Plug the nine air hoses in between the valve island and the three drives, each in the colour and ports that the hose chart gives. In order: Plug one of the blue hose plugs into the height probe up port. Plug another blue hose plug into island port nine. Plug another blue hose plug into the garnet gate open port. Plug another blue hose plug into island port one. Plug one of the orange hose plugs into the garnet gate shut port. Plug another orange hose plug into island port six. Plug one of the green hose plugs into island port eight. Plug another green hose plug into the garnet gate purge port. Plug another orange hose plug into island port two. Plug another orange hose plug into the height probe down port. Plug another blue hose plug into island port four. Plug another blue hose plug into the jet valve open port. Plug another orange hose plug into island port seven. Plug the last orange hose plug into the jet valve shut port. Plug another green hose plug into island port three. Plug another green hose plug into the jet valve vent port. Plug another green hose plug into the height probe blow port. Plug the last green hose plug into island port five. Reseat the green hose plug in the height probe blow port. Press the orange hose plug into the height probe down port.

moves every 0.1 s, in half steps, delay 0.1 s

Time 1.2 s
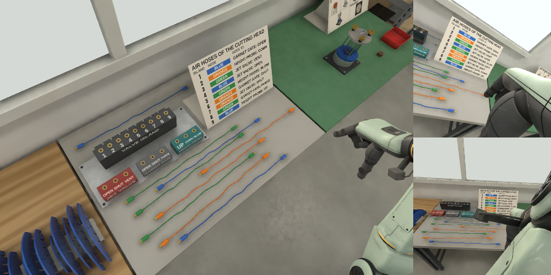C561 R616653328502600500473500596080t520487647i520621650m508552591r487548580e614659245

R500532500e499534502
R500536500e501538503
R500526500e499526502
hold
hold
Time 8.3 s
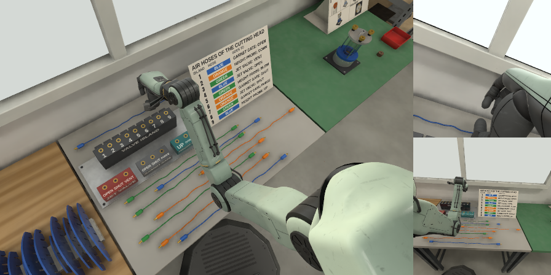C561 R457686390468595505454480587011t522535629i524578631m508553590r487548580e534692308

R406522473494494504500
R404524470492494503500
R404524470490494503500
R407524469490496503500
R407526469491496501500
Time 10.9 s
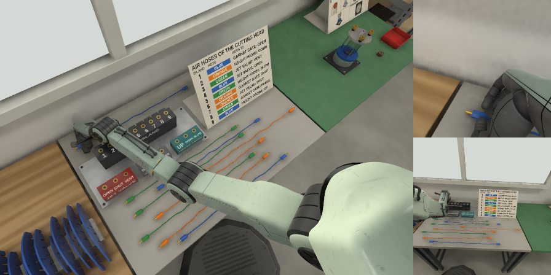C561 R390736366467591476444502583008t522537628i524576630m508553588r487548579e501674310

R501504498
hold
hold
R500504500498500499500t499500500i500499500
Rt499504500i500495500
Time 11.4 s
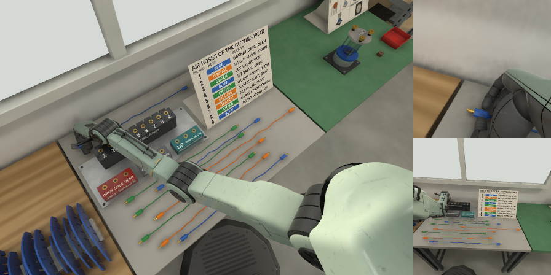C561 R390738365467591476444501583008t523537628i524576630m508552589r487548580e501674309

hold
R500506500i500495500
Rt500502500i500495500
Rt500498500i500499500
Rt500500499i500498499m500500499r500500498
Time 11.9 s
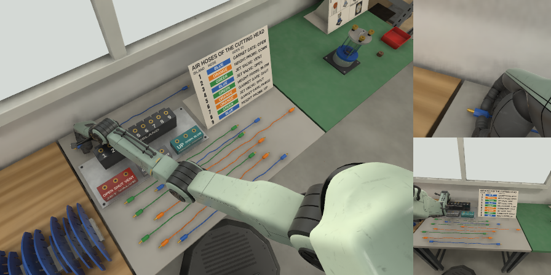C561 R390738365467591476444502583002t522540628i524571631m508552589r487548580e501673310

Rt501503498i501496497m500500496r500500496
Rt501506498i501495498
Rm500500496r500500496
R500504500t501506498i501495498m500500496r500500497
Rt500506498i501494498m500500496r500500497
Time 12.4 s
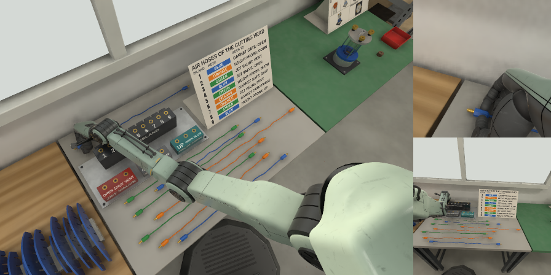C561 R390738365467591476444502583001t523541627i525569629m508553585r487548576e501673310

R498500499m500500496r500500497
R499494497m500500496r500501497
R499486497
R500476500t501504499i500496499m500500497r500501497
R502466501t501502500i500498500m500501497
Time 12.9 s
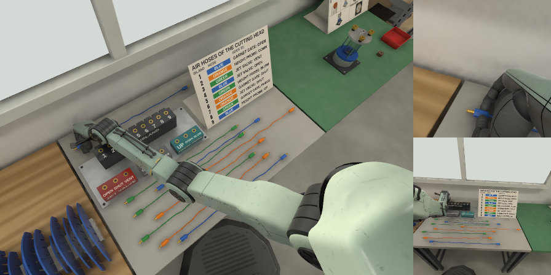C561 R390736365467591475444502583001t522541628i525569630m508553579r487549571e501674309

R502464501i500498499m500501499r500501498
R500478500r500501500
Rm500500501
R498498499m500500501
Rm500500501
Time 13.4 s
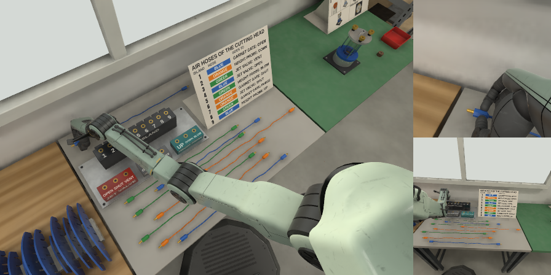C561 R390730365467591475444502583002t522540629i524569630m508554577r487551569e502674309

R500498500
hold
R502492501t500504498
R501476503502502501500i501496498
R501462503m500500499
R499454497502502501500t501504499i501496499r500500499
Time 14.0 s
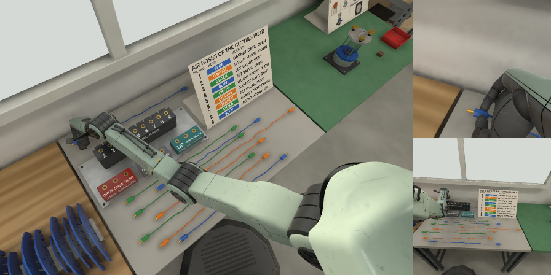C561 R390728365467591476444502583002t522541628i524569630m508554578r487551569e502675309

R500444496504504501500
R505430493505508504500t501505498r500501499
R509416488509512505500t501506498i501495498m500500499
R512406481513518505500t501507497i501494497
R515398478513522505500t501507497i501493496r500500499
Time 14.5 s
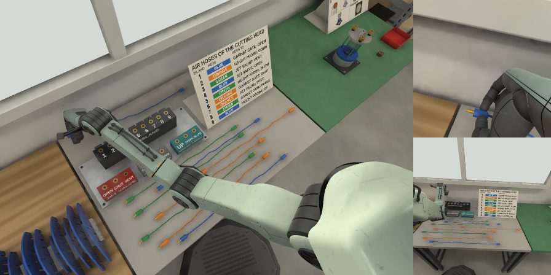C561 R391707364462591485452494587001t522541628i525569631m508554577r487552568e504679303

R516398476512522502500t501508497i501492496
R512396481509522499500t501509496i501492496
R509394486502524494500
R508392490496524488500
R508392490492524482500
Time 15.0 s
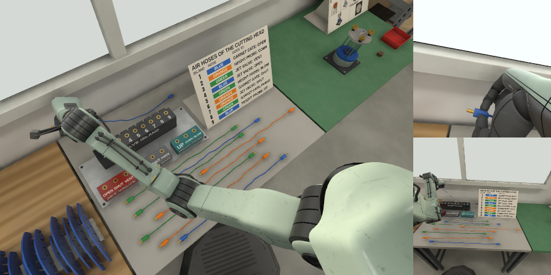C561 R394681360459591500470487595001t522541628i524569630m508554576r487551567e499677300

R509392493493522478500
R507390492498518478500
R507388494502514477500
R505388493509508476500
R504388495516506474500
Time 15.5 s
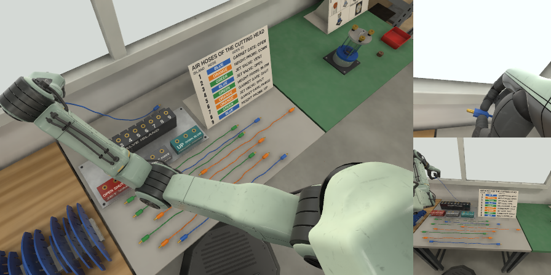C561 R398652358476597504487493599000t522541628i524569630m508554576r487551567e481656302

R503392497521504474500
R504396500523502474500
R506398500524504477500
R506398502524506477500
R504396500524506475500
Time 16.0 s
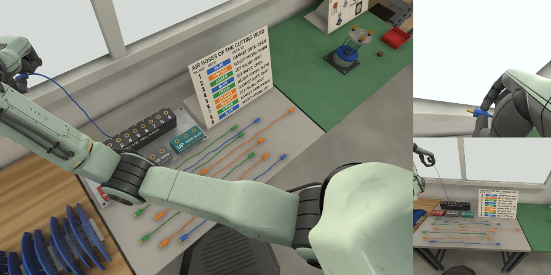C561 R400622358499597523488477597000t522541628i524569630m508554576r487551567e468633298

R508398497524506477500t501507497i501493497m500501499
R514404492523508479500t502508496
R524412494520510480500i502492496
R531426492519510484500t501506497i501494497
R538440491518510486500t501505498i501495498
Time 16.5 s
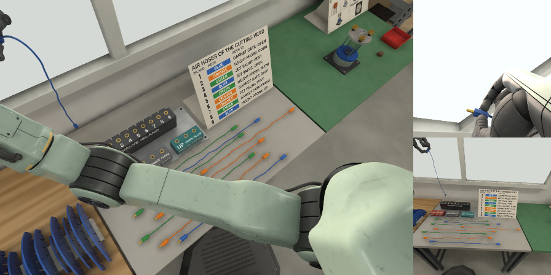C561 R405595358521588542488460591001t523542628i524569631m508555575r487551567e462613292

R544452487518510486500t501506498i501494497
R555464480516510485500t501507497
R567476476517512483500t501508496i501493496
R581484479518514481500t501509496i501492496
R592494484514514480500
